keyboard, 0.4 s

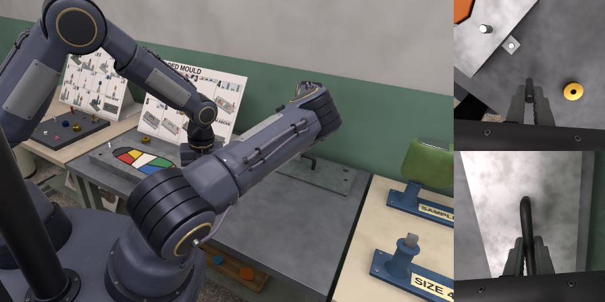R 251 547 847, 0 100 0, 53 0 85, 13. L -60 522 663, 0 100 0, 99 0 13, 11. Base. Camera 1391, 1 53 85, 100 -1 0

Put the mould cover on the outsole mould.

R> x13 L> a63 r39 w27 e10 x11
